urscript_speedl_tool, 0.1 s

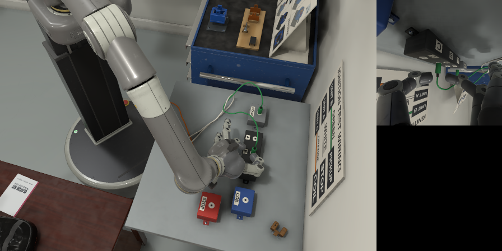R 175 908 505, 64 54 55, -66 2 75, 25, tips 0 -26 158, 30 115 164, 0 23 160, -30 113 166. Base. Camera 976, -2 83 55, 100 2 0

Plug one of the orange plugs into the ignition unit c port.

speedl(in_tool([-0.066, 0.023, -0.121, 0.21, 0.37, -0.45]), a=5)
rq_move(211)
set_thumb([0.000, 0.000, 0.000])
set_index([0.000, 0.000, 0.000])
set_middle([0.000, 0.000, 0.000])
set_ring([0.000, 0.017, -0.016])
set_base([0.000, 0.000, 0.00])
